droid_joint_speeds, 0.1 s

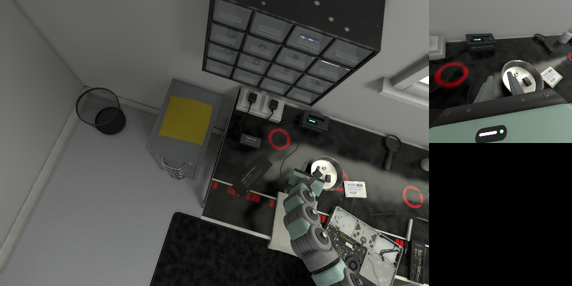R joints -36 -7 23 24 -13 -21 -114, 577 -122 839, 70 -38 -61, -20 -92 34, 36. Torso joints 455. Base. Camera 289 314 1719, 28 -3 -96, 28 -95 12

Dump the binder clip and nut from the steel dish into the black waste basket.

[-0.05, 0.02, -0.03, -0.06, -0.04, 0.05, 0.02, 0.67, 0.000, 0.000, 0.000, 0.00]
